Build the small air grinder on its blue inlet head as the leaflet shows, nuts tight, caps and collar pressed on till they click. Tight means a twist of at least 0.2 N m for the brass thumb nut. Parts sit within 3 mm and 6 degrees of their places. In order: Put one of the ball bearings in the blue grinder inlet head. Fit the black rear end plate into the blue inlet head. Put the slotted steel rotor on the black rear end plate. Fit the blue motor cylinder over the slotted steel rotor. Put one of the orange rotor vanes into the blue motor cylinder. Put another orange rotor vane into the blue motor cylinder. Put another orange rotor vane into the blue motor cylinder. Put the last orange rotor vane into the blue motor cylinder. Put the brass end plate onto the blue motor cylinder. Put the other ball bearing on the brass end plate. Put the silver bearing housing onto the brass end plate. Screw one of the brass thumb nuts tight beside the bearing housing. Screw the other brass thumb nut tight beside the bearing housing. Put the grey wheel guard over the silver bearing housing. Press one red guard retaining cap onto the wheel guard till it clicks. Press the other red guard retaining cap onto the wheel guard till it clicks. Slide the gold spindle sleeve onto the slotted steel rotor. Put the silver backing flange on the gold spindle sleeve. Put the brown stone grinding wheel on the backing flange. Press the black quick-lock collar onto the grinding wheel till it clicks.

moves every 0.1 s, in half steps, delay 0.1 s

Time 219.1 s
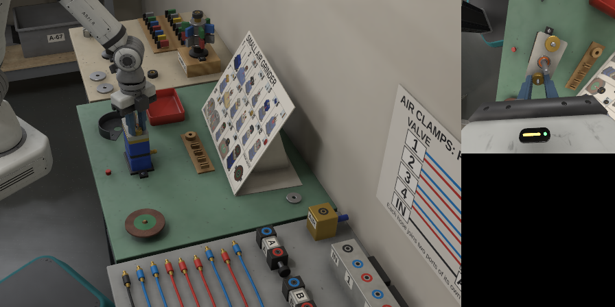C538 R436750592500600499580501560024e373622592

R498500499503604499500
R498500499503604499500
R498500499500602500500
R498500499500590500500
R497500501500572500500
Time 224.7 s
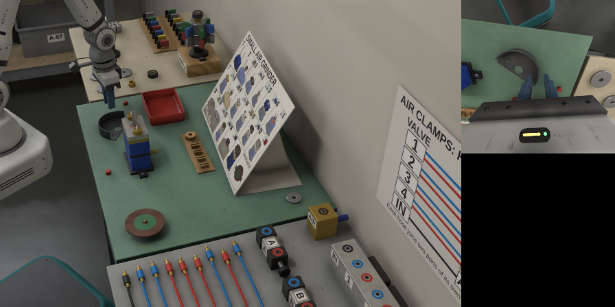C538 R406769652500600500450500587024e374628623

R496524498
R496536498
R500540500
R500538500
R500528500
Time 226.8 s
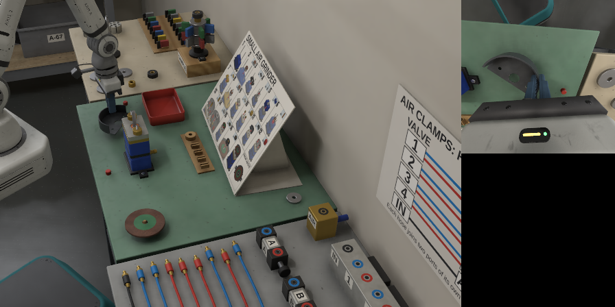C538 R409772651500600501457499590005e379631625

R574426480498558499500
R576430472498568499500
R570432462500572500500
R557434453500574500500
R547438446500574500500
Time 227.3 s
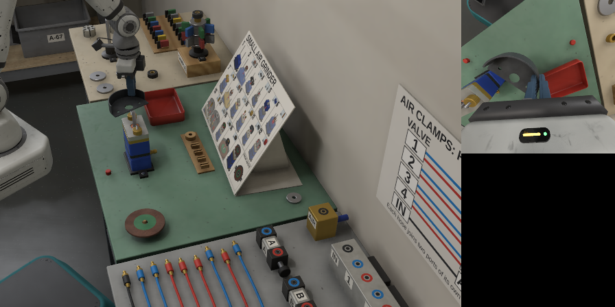C538 R427753644500600501515499599005e374625613

R536440440498572499500
R527442433498572499500
R521442430500574500500
R521442430500574500500
R521444430499574502500
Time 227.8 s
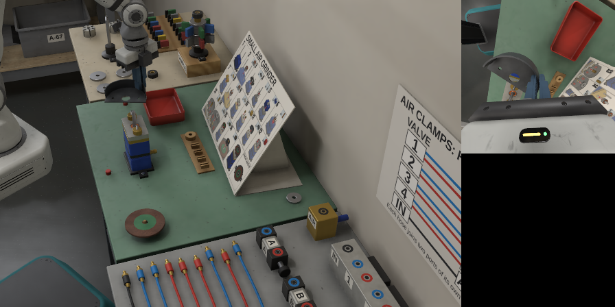C538 R436737627500600501575499566005e367621602

R519444431499572502500
R519444431500572500500
R520446429498574499500
R520452429499574502500
R520460429499572502500
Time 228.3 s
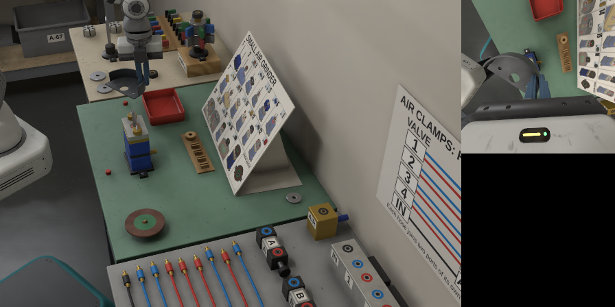C538 R441722608500600500600500503005e361619595

R519486433500568500500
R517516443500560500500
R511552467499536502500
R503570490
R499562502
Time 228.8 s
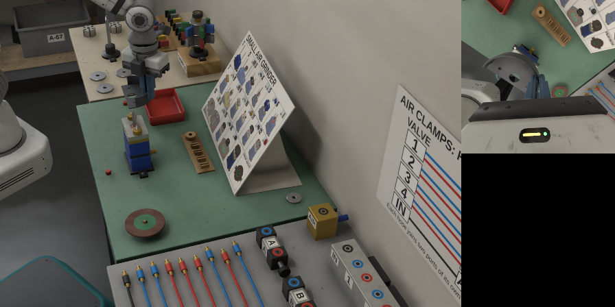C538 R445726594500600500589500455005e364620592

R499538502501500498500
R500516500
R498504499
hold
hold
hold
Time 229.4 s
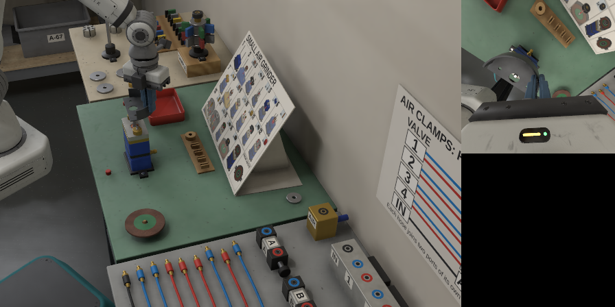C538 R445734594501600500589499455005e369621592

R499502502501498503500
R499508502
R499510502
R499510502
R500508500
R500508500
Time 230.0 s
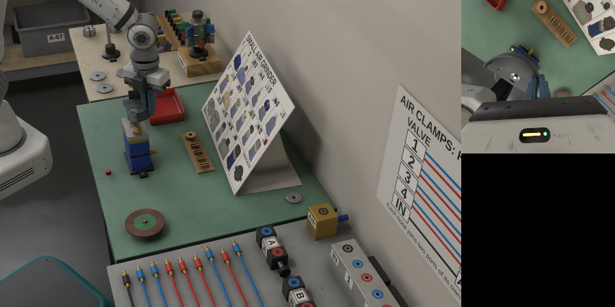C538 R445736595499600500590500456005e371621592

R500508500
R498510499
R498510499
R500510500
R500508500
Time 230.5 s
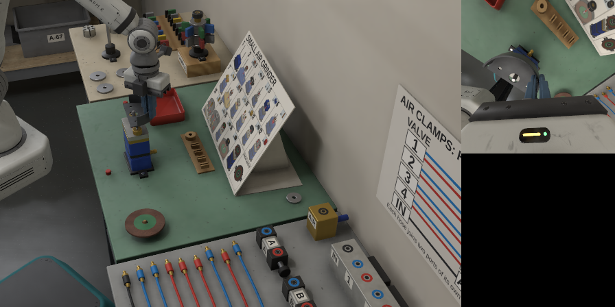C538 R445739594500600500590500456005e373622592

R499506502
R500504500
R500504500
R500504500
R498504499
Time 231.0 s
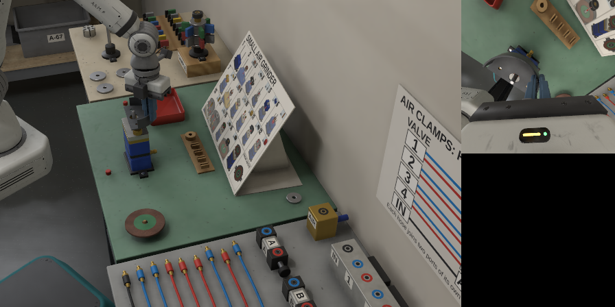C538 R445741595500600500590500456005e374623592

R498506499
R500508500
R499506502
R499504502
R500502500
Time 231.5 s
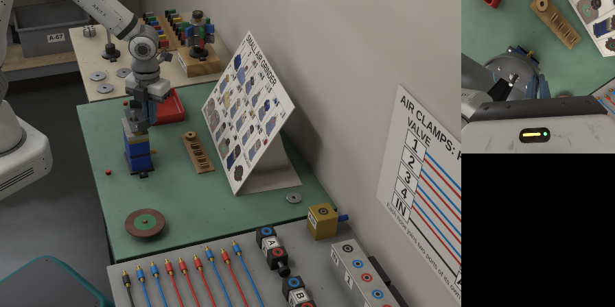C538 R445743594500600500590500456005e376623592

R500502500502500501500
hold
R498500499500500500517
hold
hold
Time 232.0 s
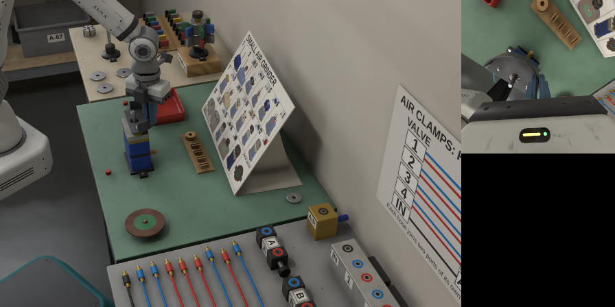C538 R445744594500600500590500456005e376623592

hold
hold
hold
R500486500
R500470500
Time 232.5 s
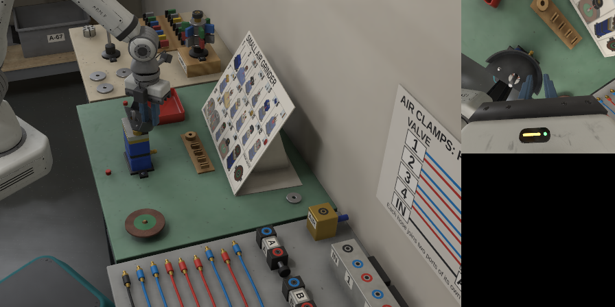C538 R445744594499600500590501456022e376623592

R498444504500498500500
R496422512500496500510
R488414532500492500500
R477424556500486500500
R470462577500478500500
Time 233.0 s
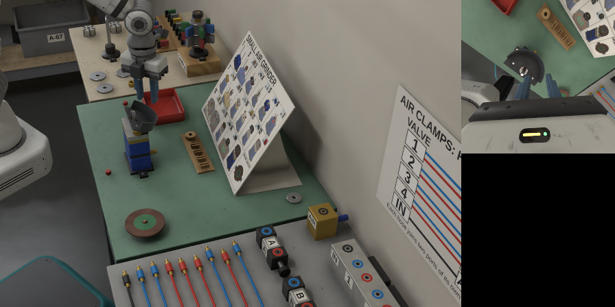C538 R443726599500600500592500460032e365620593

R467504591500474500500
R466536593500474500500
R466552590502476501500
R467558589502476501500
R468560587502476501500
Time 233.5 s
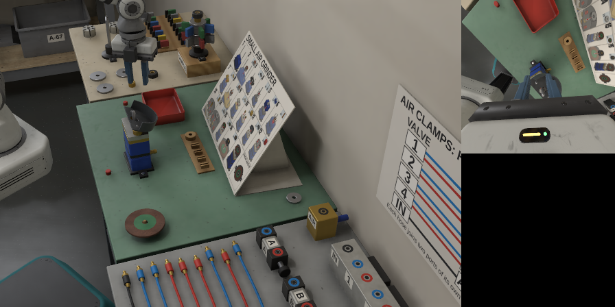C538 R434731623500600500598500482032e361619598

R468562587502476501500
R468562587502476501500
R466562586500476500500
R466562586500476500500
R468562587502476501500
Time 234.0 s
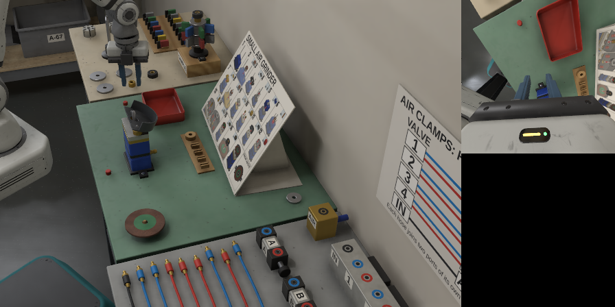C538 R425747646500600499600500504032e369622609

R468562585503476499500
R468562585503476499500
R468562582502476501500
R473564572502480501500
R479564557502484501500
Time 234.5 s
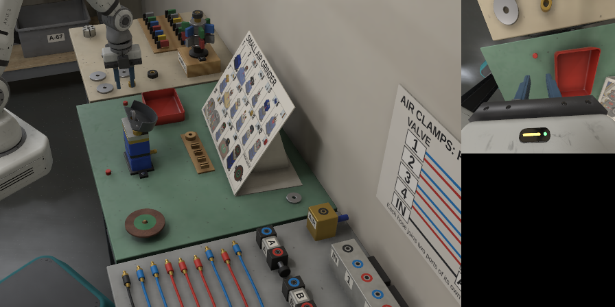C538 R417763668500600500597500526032e376630626

R488554532
R495538509
R500518500
R501506498
hold
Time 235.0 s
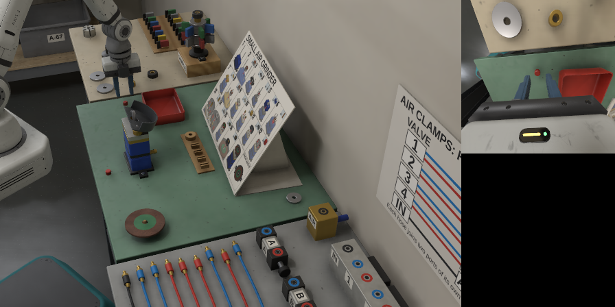C538 R414774674500600500595500531032e381637636

hold
R498506499500498500500
R496516498
R496528498
R498534499
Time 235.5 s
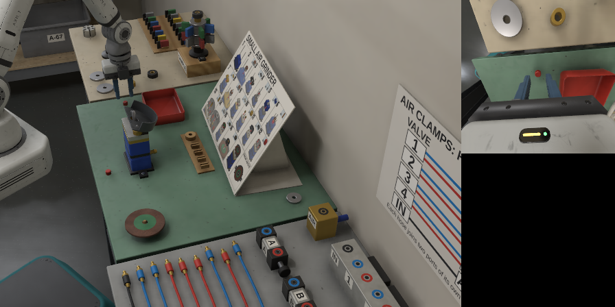C538 R414776674500600500595500532032e381638637

R498530499498500499500
R500520500
R500510500
hold
hold
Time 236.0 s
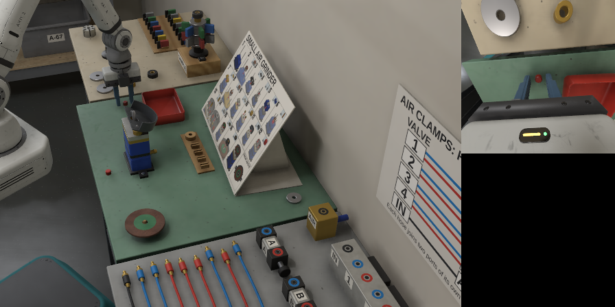C538 R414782674500600499595500532032e384641641

R500500500500500500468
hold
hold
hold
hold
hold
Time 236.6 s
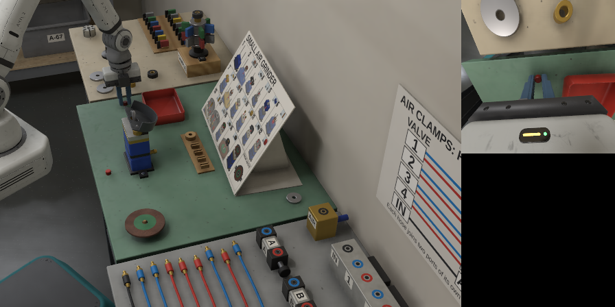C538 R414782674500600499595500532014e384642641

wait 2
R500486500
R500470496
R504448475
R511434454
R516426436
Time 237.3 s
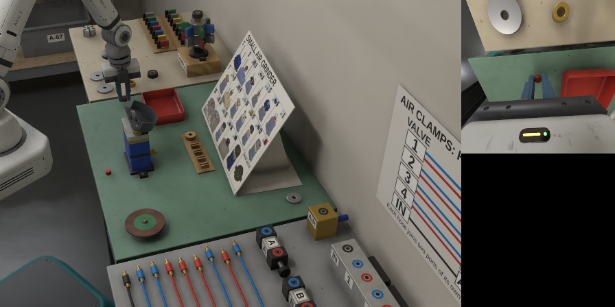C538 R414776672500600499595500532014e382637636

R518428423500500500500
R521430418
R521434414
R521436414
R521436414
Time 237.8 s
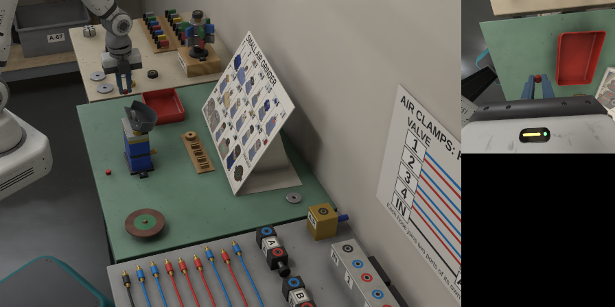C538 R419757652500600501595500532014e373625616

R522436412
R522436412
R522436412
R523438410498502499500
R524442408
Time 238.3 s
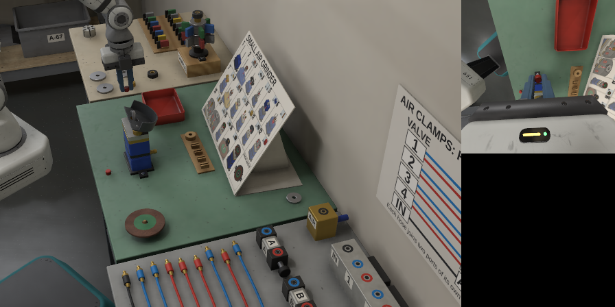C538 R425740628500600501595500532014e361619600

R523454410
R517498434
R511542463
R507552486
R504538497
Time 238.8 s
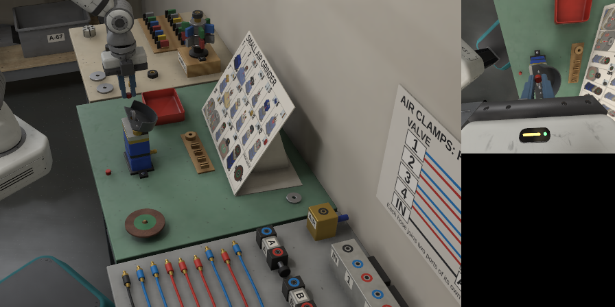C538 R430735609500600501595500531014e358618595

R500518500
hold
R500500500
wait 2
R500504500
R498510499
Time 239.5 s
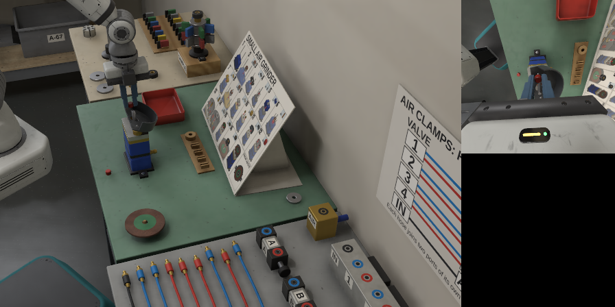C538 R430740609500600500595500531014e362619596

R498512499
R500510500
R500508500
R500508500
R500506500
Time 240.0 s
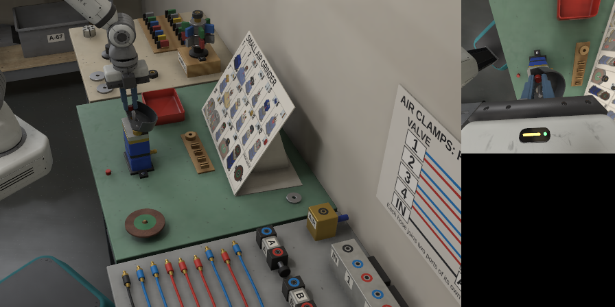C538 R430743609500600500595500531014e364619596

R500506500499500502500
R500506500
R500508500
R500510500
R500514500
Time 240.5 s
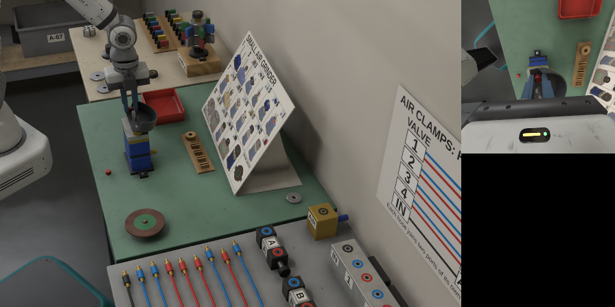C538 R430744609500600500595500531014e365620596

R500512500
R500508500
R498508499
R497508501
hold
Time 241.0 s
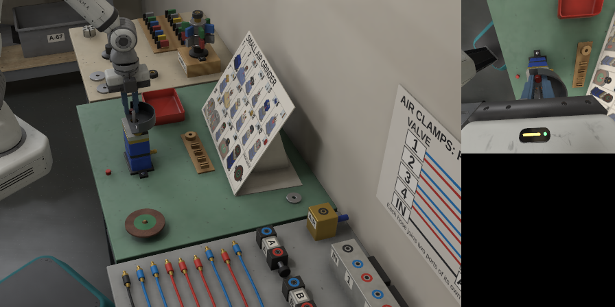C538 R430746609500600500595500531014e367620596

hold
R497504501
R497498501
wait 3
R500500500500500500500
hold
hold
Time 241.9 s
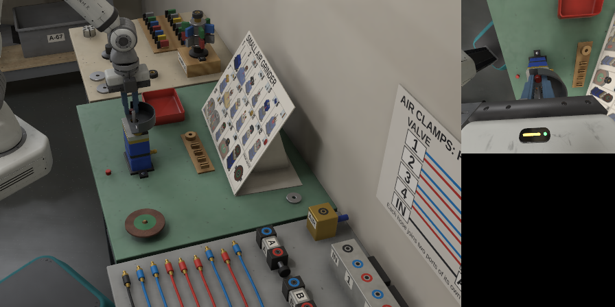C538 R430746609500600500595500531014e366620597

hold
R500500500500500500514
R500500500500500500506
hold
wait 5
R498486499
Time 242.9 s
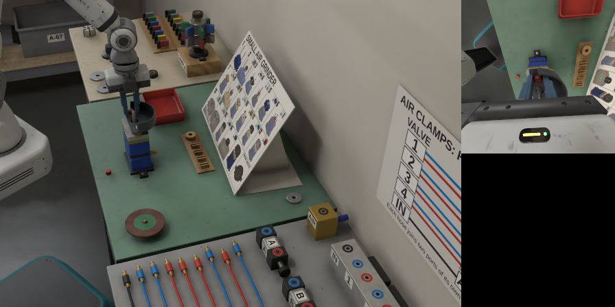C538 R430746609500600500595500531020e367620597

R497468501
R496444498503500499500
R493428492508502502500
R475430471523510508500
R458446451539516512512
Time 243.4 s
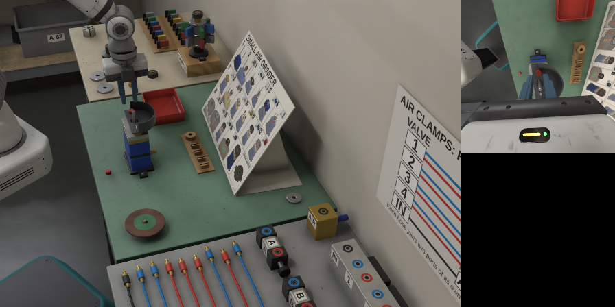C538 R430737609500600501595499531020e358618594

R448476436550522513500
R447508433555524511500
R455540440550520508500
R463566451540516505500
R476588469528512503500
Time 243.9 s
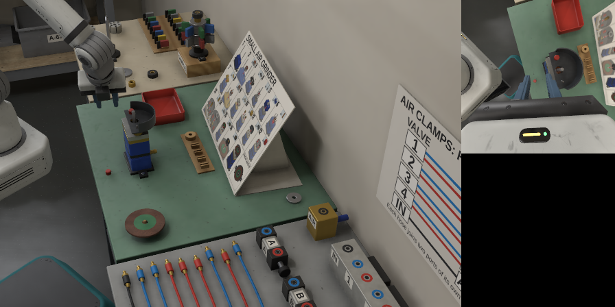C538 R417731593495589546599499512032e353617587

R486600484514506503500
R495604493
R499604497500500500500
R498598499
R498586499
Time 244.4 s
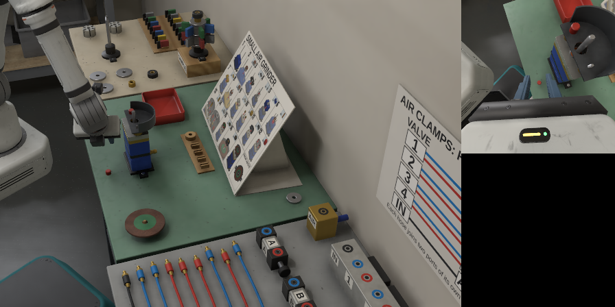C538 R414757588496581558600500506032e378626572

R500562500
R500538500
R500516500
hold
hold
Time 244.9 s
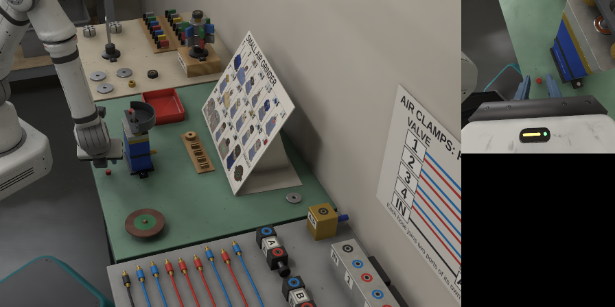C538 R413772588496581558600500506032e392635566

R499508502
R497518501
R499528502
R499534502497502501500
R499532502
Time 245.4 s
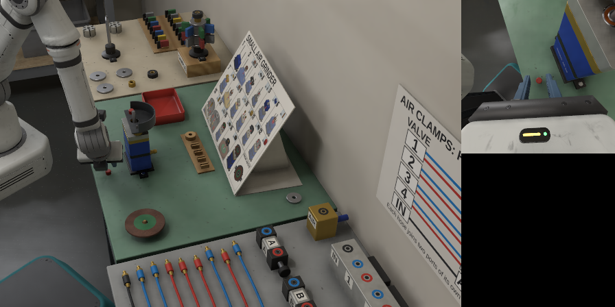C538 R413775589497582558600500506032e395637564

R500522500
R501510498
hold
hold
R499500502500500500468
hold
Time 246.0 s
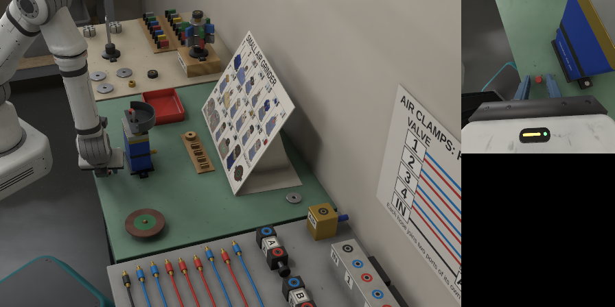C538 R413781589497582557600500506032e399641563

hold
hold
hold
hold
hold
